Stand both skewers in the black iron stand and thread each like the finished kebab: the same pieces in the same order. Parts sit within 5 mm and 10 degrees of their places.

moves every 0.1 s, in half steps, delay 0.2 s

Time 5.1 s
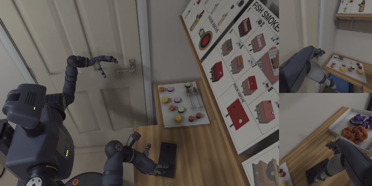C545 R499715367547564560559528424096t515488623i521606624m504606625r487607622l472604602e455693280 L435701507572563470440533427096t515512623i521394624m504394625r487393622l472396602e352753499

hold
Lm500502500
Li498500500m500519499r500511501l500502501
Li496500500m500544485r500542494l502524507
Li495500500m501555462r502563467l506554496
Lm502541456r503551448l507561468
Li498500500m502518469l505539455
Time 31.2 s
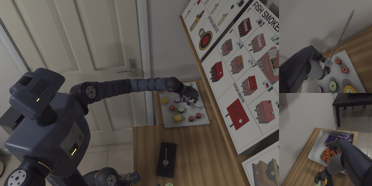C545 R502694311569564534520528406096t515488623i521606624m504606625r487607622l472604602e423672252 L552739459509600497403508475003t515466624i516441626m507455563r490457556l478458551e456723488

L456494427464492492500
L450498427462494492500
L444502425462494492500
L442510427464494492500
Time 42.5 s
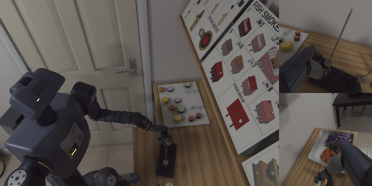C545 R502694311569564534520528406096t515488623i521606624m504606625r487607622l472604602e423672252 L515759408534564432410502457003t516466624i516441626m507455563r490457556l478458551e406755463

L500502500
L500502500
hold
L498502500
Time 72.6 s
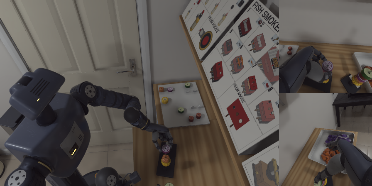C545 R502694311569564534520528406096t515488623i521606624m504606625r487607622l472604602e423672252 L510725381523576440407500464021t516478624i515429626m507455564r490457556l478458552e463736465

L502562500t500495499i500506499e465514520
L500544500t500498500i500502500e475510513
L498526500t500501500i500499500e486506507
L498512500t500502500i500498500e494502502
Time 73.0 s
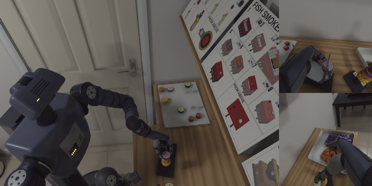C545 R502694311569564534520528406096t515488623i521606624m504606625r487607622l472604602e423672252 L510738381523576440407500464021t516478624i515429626m507455564r490457556l478458552e456739470

L500504500t500503500i500497500e498500500
Lt500504500i500496500
Lt500507500i500492500m500501505r500502503l500502503
Lm500500506r500501503l500501503
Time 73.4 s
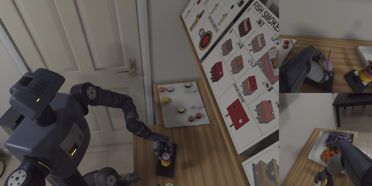C545 R502694311569564534520528406096t515488623i521606624m504606625r487607622l472604602e423672252 L510740381524576440407500464026t515481624i515426626m507455564r490457556l478458552e455739471

Lm500500506r500502506l501502505
Lm500500505r500501503l500500503
L500496500m500501504r500500502l500500503
L500478496m500501503r500500502l500500502
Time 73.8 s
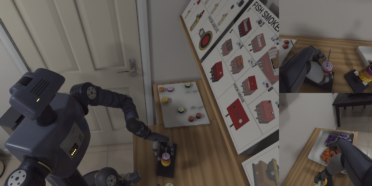C545 R502694311569564534520528406096t515488623i521606624m504606625r487607622l472604602e423672252 L510740381523576440407500464034t515487624i515419626m507456571r490459562l478460556e455739471

L500454492
L505426490r500500502
L509406490m500500501r500500502l501500501e563474455
L516396499e570460458
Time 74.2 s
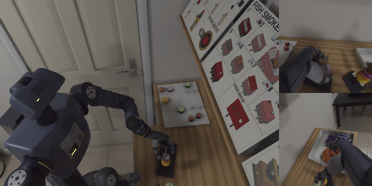C545 R502694311569564534520528406096t515488623i521606624m504606625r487607622l472604602e423672252 L510730380524576440407500464034t515487624i515419626m507457574r490459564l478460558e460738466

L527396514500498500500l500501501e566452468
L542412538500494500500r500501501l500501501e546452493
L553434559502490500500e527458516
L556464577502482502500e506470536
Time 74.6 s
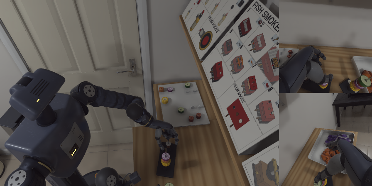C545 R502694311569564534520528406096t515488623i521606624m504606625r487607622l472604602e423672252 L516709383525576440408500462034t515487624i515419626m506457574r490459565l478461560e474729460

L555488589500476502500t499497500i500504500
L551510595502472502500t500495500m500500499
L547526595502470500500t500497500i500503500m499500500
L545538591502468500500t500495499i500506499m500500499l500500499
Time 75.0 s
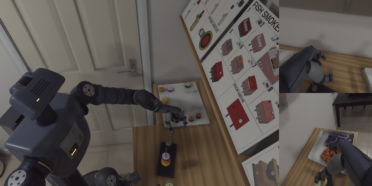C545 R502694311569564534520528406096t515488623i521606624m504606625r487607622l472604602e423672252 L529705402533578446415499447031t515485624i515422626m506457574r490460566l478461560e472724469

L543544589502464502500t500501500i500500499m500500501l501500500
L539548586502464502500t500501500i500499500e468504532
L535552584502464502500e470504530
L529558584504462502500e471508524
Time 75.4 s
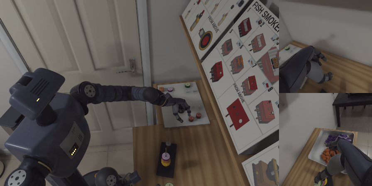C545 R502694311569564534520528406096t515488623i521606624m504606625r487607622l472604602e423672252 L539714422544579457431499428028t515483624i515424625m506457575r490460566l479461560e464726478

L524564581504462502500e469512518
L520570577502464502500e467514514
L514578571502466502500m500500499e467518510
L510586567502468502500e470520506
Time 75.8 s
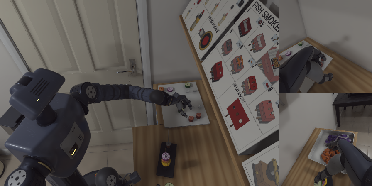C545 R502694311569564534520528406096t515488623i521606624m504606625r487607622l472604602e423672252 L545728440553580471453499412029t515483624i515422626m506457575r490460566l479461560e457728482

L511590563502470502500
L509592553502474502500
L510588541502478502500
L507572524502484500500
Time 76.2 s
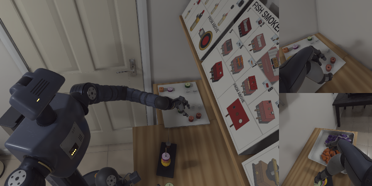C545 R502694311569564534520528406096t515488623i521606624m504606625r487607622l472604602e423672252 L547751455556581485476499403029t515484624i515423626m506457574r490460566l479461560e451733482

L503552510502490500500e495510490
L502526504
L502506502500498500500
hold
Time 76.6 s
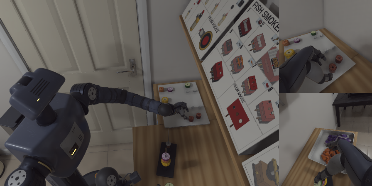C545 R502694311569564534520528406096t515488623i521606624m504606625r487607622l472604602e423672252 L549760458557582490482500402029t515484624i515423626m506457574r490460566l479461560e449736480

hold
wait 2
L508510498
L518524497
L522534495
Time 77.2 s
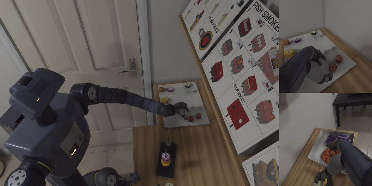C545 R501694311569564534520528406096t515488623i521606624m504606625r487607622l472604602e423672252 L550761458557582490482500402029t515484624i515423626m506457574r490460566l479461560e450736479

L522534495t500496500i500505500
L514528495t500488500i500513500
L506518498i500513500
L502510500t500490500i500507500
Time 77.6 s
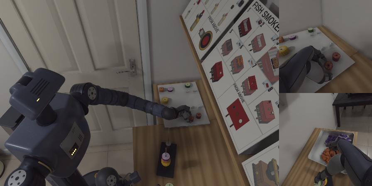C545 R502694311569564534520528406096t515488623i521606624m504606625r487607622l472604602e423672252 L554768457557582490482500402018t515477624i515430626m506457574r490460566l479461560e452738476

Lt500501500i500503499
Lt500494498i501509497m500500499r500500499l500500499
L500502500t501488496i503516495m500500497r500500497l500500497
Lt501488497i502512497m500500498r500500498l500500498
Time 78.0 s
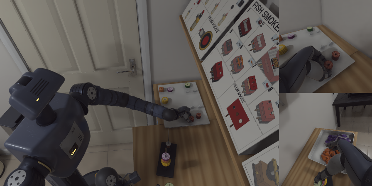C545 R502694311569564534520528406096t515488623i521606624m504606625r487607622l472604602e423672252 L554769457557582490482500402015t515475625i515434625m506457574r490460566l479461560e451738475

L500498498t500497500i500503500m500500501r500500501l500500501
L500494498t500502501i499497501
L500484500t500503500i500496500
L500472502t500504500i500495500
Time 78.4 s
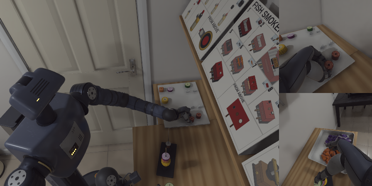C545 R502694311569564534520528406096t515488623i521606624m504606625r487607622l472604602e423672252 L554769457557582490482500402015t515476625i515434626m506457573r490460565l479461559e452738475

L500460502t500506500i500492500
L502456500t500507500i500491500e511486511
L502470500t500505500i500494500
Lm500500501
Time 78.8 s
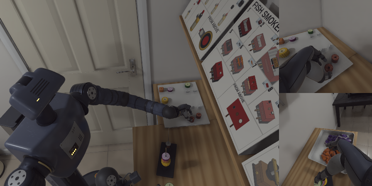C545 R502694311569564534520528406096t515488623i521606624m504606625r487607622l472604602e423672252 L554761457557582490482500402025t515481625i515425626m506457574r490460566l479461560e453736476

hold
hold
L492494498500496500500
L486488493500490500500
L486488493500480500500
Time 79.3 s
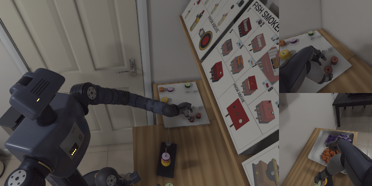C545 R502694311569564534520528406096t515488623i521606624m504606625r487607622l472604602e423672252 L554759457557582491483500401029t515484624i515423626m506457574r490460566l479461560e454736476

L488492493500472500500
L490500491500468500500
L492508492500468500500
L496510494500476500500
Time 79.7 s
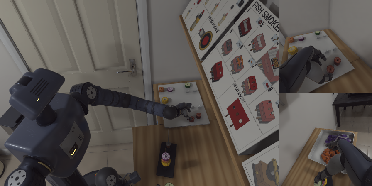C545 R502694311569564534520528406096t515488623i521606624m504606625r487607622l472604602e423672252 L551758456558582501502500400029t515484625i515423626m506457574r490460566l479461560e457738470

L498510496500484500500
L498506498500490500500
hold
hold
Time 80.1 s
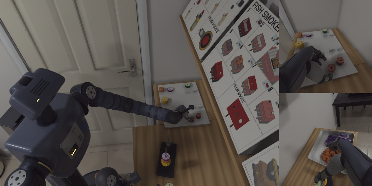C545 R502694311569564534520528406096t515488623i521606624m504606625r487607622l472604602e423672252 L550760455557582509516500401029t515484625i515423626m506457574r490460566l479461560e459740464

hold
L510512503
L520524503
L524532501
L522534501t500495500i500505500e506498492
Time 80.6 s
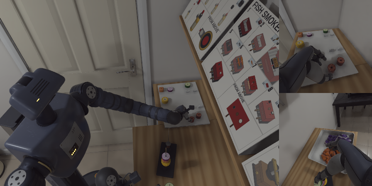C545 R502694311569564534520528406096t515488623i521606624m504606625r487607622l472604602e423672252 L552762455557582509516500401029t515484625i515423626m506457574r490460566l479461560e460740463

L512528501t500487500i500512500
L504518502t500487500i500513500
L500510500t500498500i500503500
Lt501495498i501507498m500500499r500500499l500500499
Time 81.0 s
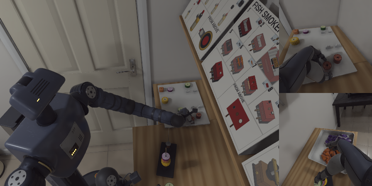C545 R502694311569564534520528406096t515488623i521606624m504606625r487607622l472604602e423672252 L555768456557582509516500401018t515476625i515430626m506457574r490460566l479461560e461740461

Lt501488496i502513496m500500497r500500497l501500497
Lt501483495i502517495
L500496500m500500497r500500497l501499497
L500478500500502500500t501484496m500500497r500500497l501499497
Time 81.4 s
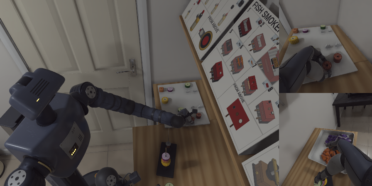C545 R502694311569564534520528406096t515488623i521606624m504606625r487607622l472604602e423672252 L555769456557582509516500401013t515474624i516434625m507457573r490460564l479461558e461740461

L500456500500504500500m500500497
L497428490500512500500m500500497r500500497l500500498
L493408480500524500500e506478530
L488400467500532500500m500500497r500499497l500500498e506476534
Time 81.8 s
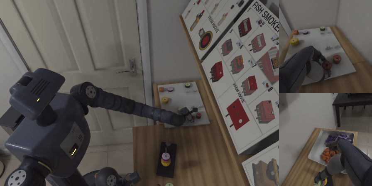C545 R502694311569564534520528406096t515488623i521606624m504606625r487607622l472604602e423672252 L555762455557582508514500401013t515473624i515434625m507457569r490460561l479460554e462738463

L484402457500534500500e509478527
L481414453500536500500m500500497r500499498l500499498e509480521
L481426449500538500500e507482516
L481436447500538500500e507484512
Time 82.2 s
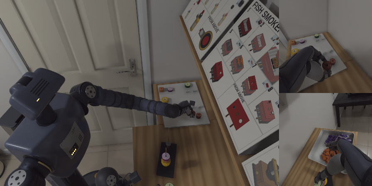C545 R502694311569564534520528406096t515488623i521606624m504606625r487607622l472604602e423672252 L552741447558581494490500401013t515473624i515434625m507456566r490459558l479460552e463734469

L479442445500536500500m500499498r500499499l500499499e510486507
L477448445500536500500e510488505
L477452443500538500500e510488505
L473456442500538500500r499498499
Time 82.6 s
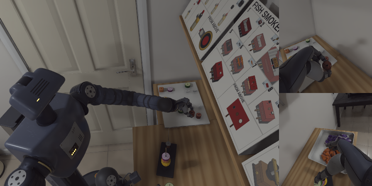C545 R502694311569564534520528406096t515488623i521606624m504606625r487607622l472604602e423672252 L548727434554582479463500407013t515473624i515434625m507456563r490459557l478459551e465730471

L469458442498538500500
L469460440498538500500
L471464436500538500500
L467468436500538500500
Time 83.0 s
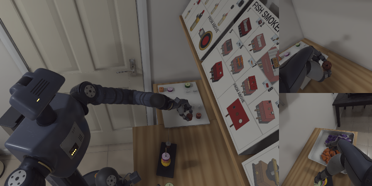C545 R502694311569564534520528406096t515488623i521606624m504606625r487607622l472604602e423672252 L541718421546582464438500422013t515473624i515434625m507455563r490457556l478458551e468728470

L463472438500538500500e513492491
L460476436498536500500e513492489
L456480433498536502500
L446488431500538502500
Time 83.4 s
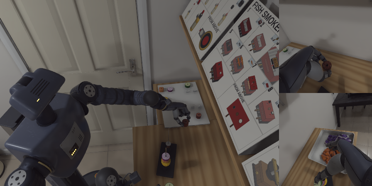C545 R502694311569564534520528406096t515488623i521606624m504606625r487607622l472604602e423672252 L533711407534582453418501442013t515473624i515434625m507455563r490457556l478458551e471727468

L438496428500538500500
L432508430500534500500
L433516436500530500500
L447518451498522500500
